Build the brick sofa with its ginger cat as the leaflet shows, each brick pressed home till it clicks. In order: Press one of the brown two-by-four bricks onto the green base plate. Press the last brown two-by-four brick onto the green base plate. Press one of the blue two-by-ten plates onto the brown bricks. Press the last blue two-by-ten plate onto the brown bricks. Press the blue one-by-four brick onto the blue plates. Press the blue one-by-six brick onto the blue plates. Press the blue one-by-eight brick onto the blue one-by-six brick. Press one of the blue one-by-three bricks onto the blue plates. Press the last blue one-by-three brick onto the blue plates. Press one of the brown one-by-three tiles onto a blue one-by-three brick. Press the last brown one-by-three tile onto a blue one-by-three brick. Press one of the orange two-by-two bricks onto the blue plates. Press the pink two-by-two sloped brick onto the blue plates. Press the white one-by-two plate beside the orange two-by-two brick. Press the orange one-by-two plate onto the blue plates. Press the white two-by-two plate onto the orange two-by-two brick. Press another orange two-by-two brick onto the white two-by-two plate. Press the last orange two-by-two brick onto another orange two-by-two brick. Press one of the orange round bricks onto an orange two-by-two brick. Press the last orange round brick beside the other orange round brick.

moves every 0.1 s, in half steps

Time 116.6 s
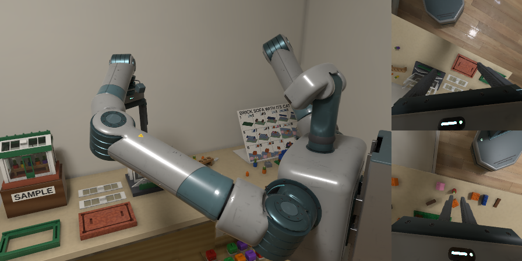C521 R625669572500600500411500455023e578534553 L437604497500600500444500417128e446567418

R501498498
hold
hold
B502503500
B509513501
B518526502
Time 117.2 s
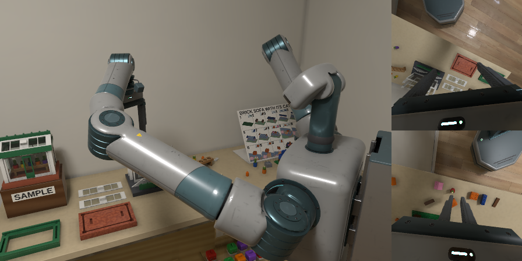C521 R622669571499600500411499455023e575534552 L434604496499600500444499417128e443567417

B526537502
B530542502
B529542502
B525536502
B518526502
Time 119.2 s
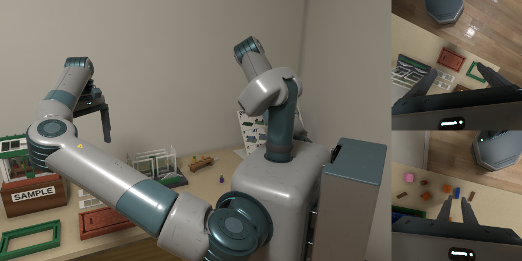C521 R595670561500600500411500454028e548534543 L406604484500600500444500417128e416567405

R497558495
R491564493
R495554496
R497534497
R501520498
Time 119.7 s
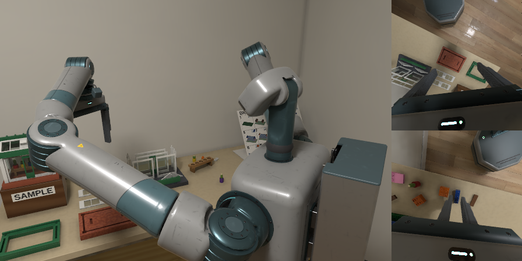C521 R594682561500600499411500454025e556540550 L406604485500600500444500417128e416567405

hold
L501498496
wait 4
R499498496
hold
hold
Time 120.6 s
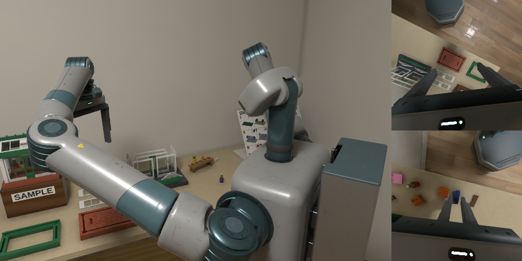C521 R594683561500600500411500454025e557540551 L406604485500600500444500417128e416567405

hold
R499510496
R497524495502498501500e525510513
R499532496e532514518
R499530496e529516516
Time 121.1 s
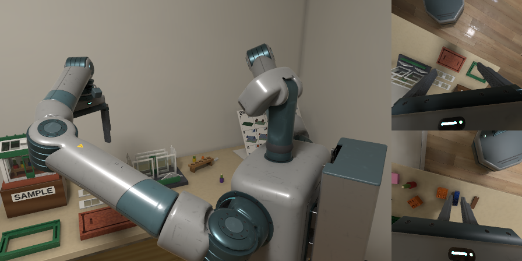C521 R594688561500600500412500453025e561542552 L406604485500600500444500417128e416567405

R501520496e515514513
R499512498e507510510
R501506498e502506507
Re499504504
hold
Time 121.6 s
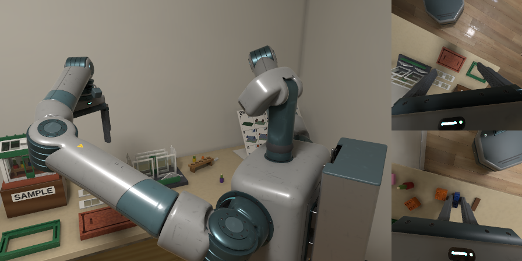C521 R593690561500600500412500453025e564544554 L406604485500600500444500417128e416567405

R501498498500500500474
hold
hold
hold
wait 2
R501478496
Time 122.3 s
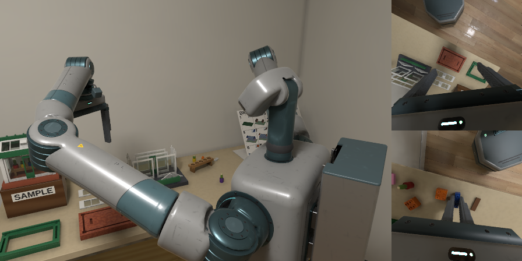C521 R593690561500600500412500453014e563544554 L406604485500600500444500417128e416567405

R504456499
R517430515
R532418534500504500500
R551422556500506500500
R565434572501508498500
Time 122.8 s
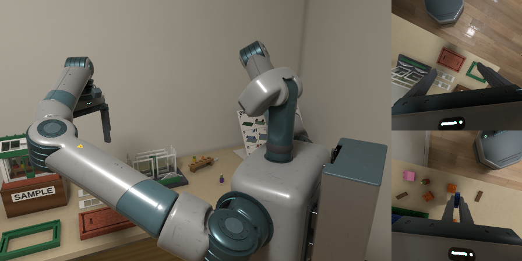C521 R600675568499600500411500455014e554539549 L406604484500600500444500417128e416567405

R573446585501508498500
R576454592500508500500e506534529
R573462594500510500500e521540535
R572468597500510500500e531544538
R572474599502512499500e536550541
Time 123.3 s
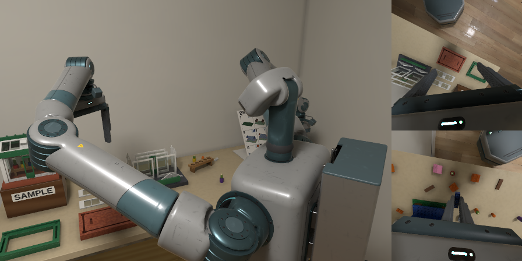C521 R616666590500600499408499462014e556547555 L406604485500600500444500417128e416567405

R569480601502510499500e544552542
R571486601502508499500e554556543
R571490601502506501500e565562541
R575494600502502501500e575564538
R577500597502498501500e584568534
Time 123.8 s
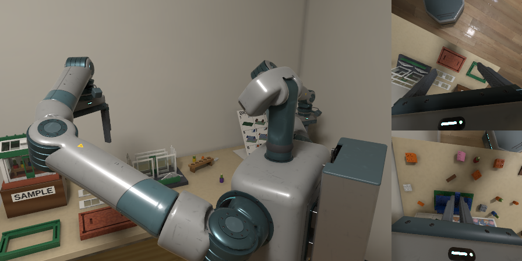C521 R632664613500600499406499466014e570560565 L406604485500600500444500417128e416567405

R574506590504494499500e587568529
R569510580504494499500e587566523
R551516560504494499500e570560518
R534522541
R517522521
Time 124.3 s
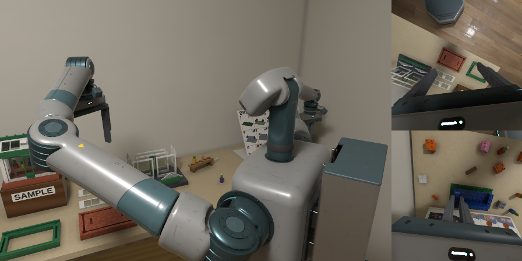C521 R645668628500600499407500463014e587574570 L407604485500600500444500417128e416567405

R507516506502498501500
R502508501
hold
hold
hold
hold
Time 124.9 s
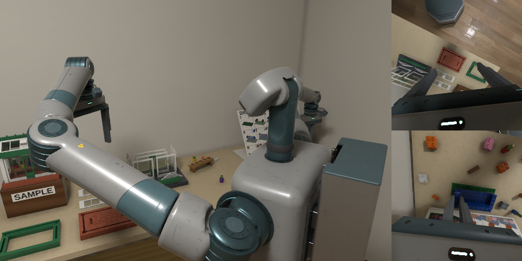C521 R645670629500600500407500462014e589576570 L406604485500600500444500417128e416567405

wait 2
R502500494
R504504493
R504522493
R504538495
R501546496
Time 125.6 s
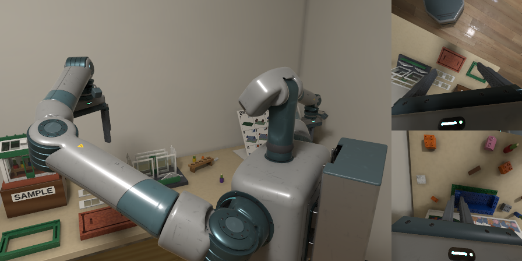C521 R646675628500600500407500462014e589578571 L406604484500600500444500417128e416567405

R501542498
R501530498
R501520498
R498510499
R498504501
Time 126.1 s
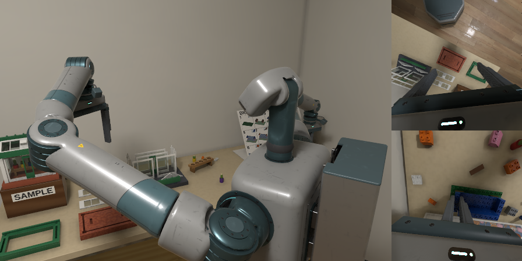C521 R645681629500600500407500462014e590582572 L406604485500600500444500417128e416567405

R498502501
R500502500
hold
hold
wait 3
R502500499502498501500
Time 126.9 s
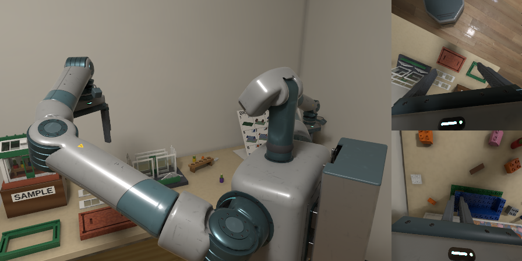C521 R645681629500600500407500462014e590583572 L406604484500600500444500417128e416567405

hold
R504500501500498500500
hold
R502502499e506504500
R501508496
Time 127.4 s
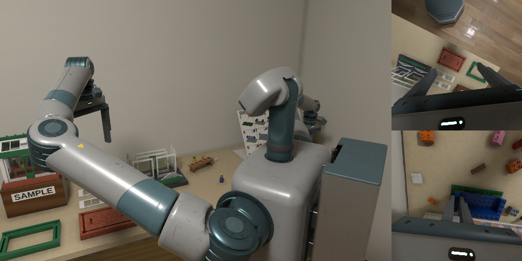C521 R646682629500600500408500461014e591583572 L406604485500600500444500417128e416567405

R501512496
R501516496
hold
hold
R501504496
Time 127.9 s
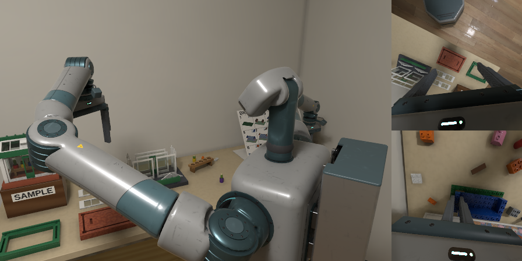C521 R646682629500600500408500461014e592584572 L406604484500600500444500417128e416567405

R501498496
hold
hold
hold
hold
hold
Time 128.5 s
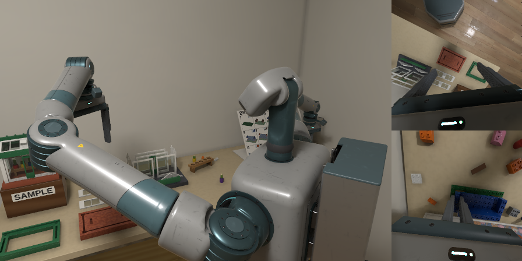C521 R646682629500600500408500461014e591583572 L406604485500600500444500417128e416567405

R501498498500500500515
R501498498500500500509
hold
hold
R501492496
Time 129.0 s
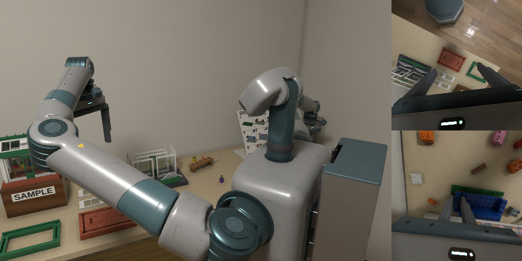C521 R646683629500600500408500461023e592584572 L406604485500600500444500417128e416567405

R501474496
R497452495
R489428487
R475418472e458438488
R449436446500502500500e430422482
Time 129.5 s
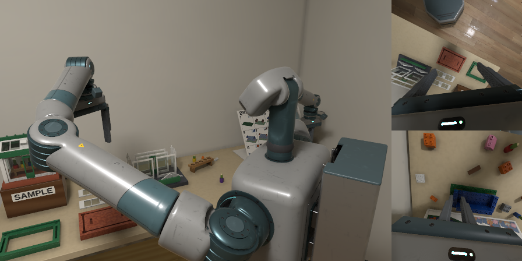C521 R645674628500600500408500461023e587576570 L407604485500600500444500417128e416567405

R424466422500504500500e407420478
R410488406500506500500e395428474
R406498400498506499512e397436469
R404502398498506499500e402442466
R406504400498510499500e407450463
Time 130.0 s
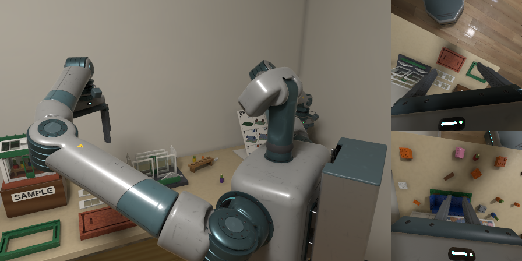C521 R625668609500600501406501465035e566558564 L406604485500600500444500417128e416567405

R406506398498518501500e410458464
R408512399498524501500e413468463
R411516398498522501500e419470462
R411518396498516501500e429468459
R414516394498506501500
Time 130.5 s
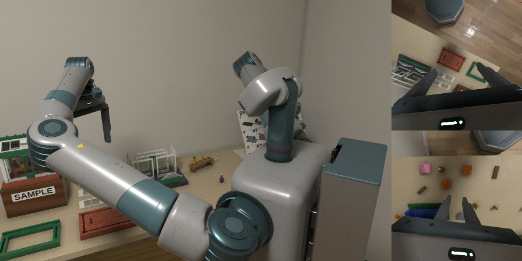C521 R604671586500600501402501479035e548548554 L406604485500600500444500417128e416567405

R414516394498498499500
R414516394500494500500
R413516396500492500500
R418516400498490501500e466468457
R426520408498490501500
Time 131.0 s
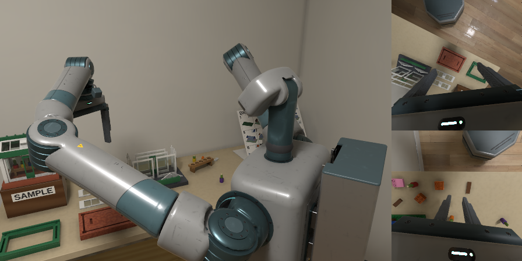C521 R585675563501600501403501475035e538540543 L406604484500600500444500417128e416567405

R450534436
R476546466
R495542488
R499530496
R501514498
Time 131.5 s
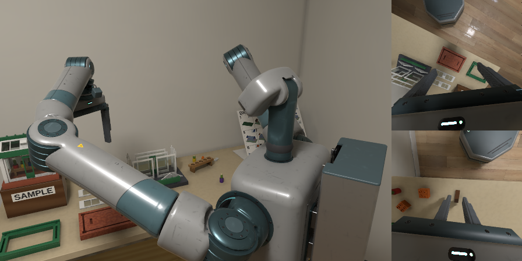C521 R578684555500600500404500472035e538542545 L406604485500600500444500417128e416567405

hold
R501498496
hold
hold
hold
R501512498500498500500
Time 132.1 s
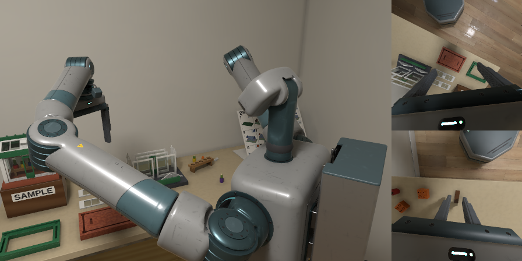C521 R578684555500600500404500472035e538543546 L406604485500600500444500417128e416567405

R499526498
R499534498500498500500
R499532498
R501522498
R501514496
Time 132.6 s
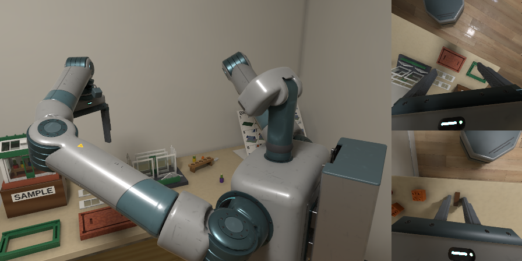C521 R578691555500600500404500471035e538549551 L406604485500600500444500417128e416567405

R501506496
hold
hold
R501498498500500500465
hold
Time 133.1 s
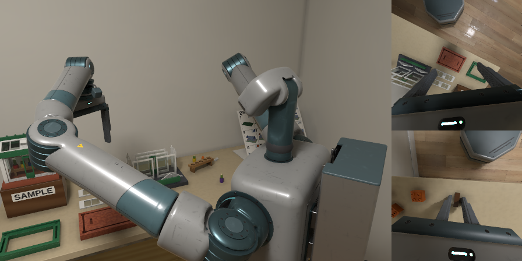C521 R578692555500600500404500471016e537550551 L406604485500600500444500417128e416567405

hold
hold
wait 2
R501476498e508474486
R504452501
R517428521
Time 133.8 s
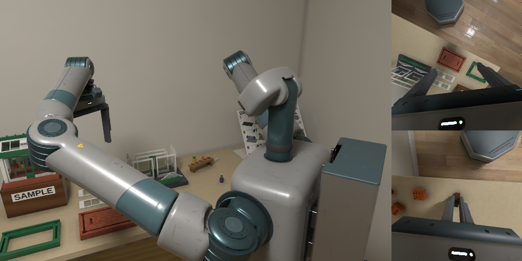C521 R578688556500600500404500471015e539546549 L406604485500600500444500417128e416566405

R534418543
R553424571500502500500
R564438589500504500500
R569452601
R568460605501504498500
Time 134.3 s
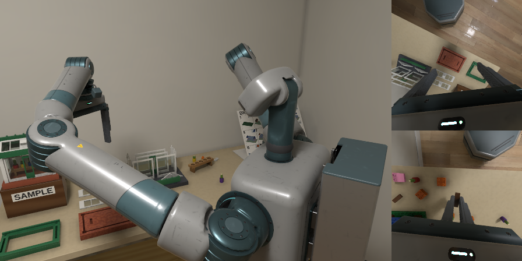C521 R589673572499600499404499473015e541541546 L406604485500600500444500417128e416567405

R567464608
R564468610e528542541
R561474613502498501500e541542545
R561482613502494501500e551544546
R558490610502486501500
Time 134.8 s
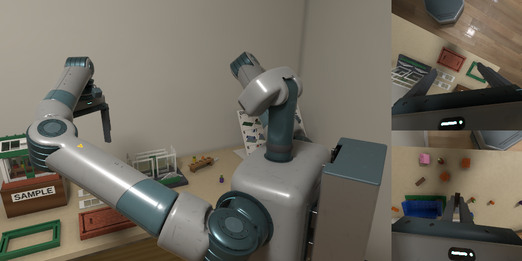C521 R603667597500600499404500472015e548551556 L406604485500600500444500417128e416566405

R554500603502482499500
R542510580504482499500
R530520554504486499500
R515520529
R506516510
